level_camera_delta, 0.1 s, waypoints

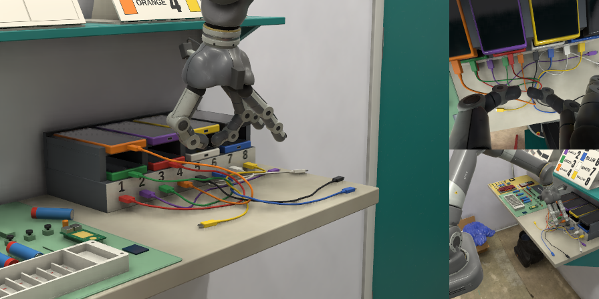R -27 253 1178, -11 97 19, 83 -2 56, 9, tips 0 -18 158, 30 124 158, 0 15 160, -30 124 157. Camera 352, 0 22 98, 100 1 0

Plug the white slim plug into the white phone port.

R570500540486571498501t500500500i500502499m500500500r500500500
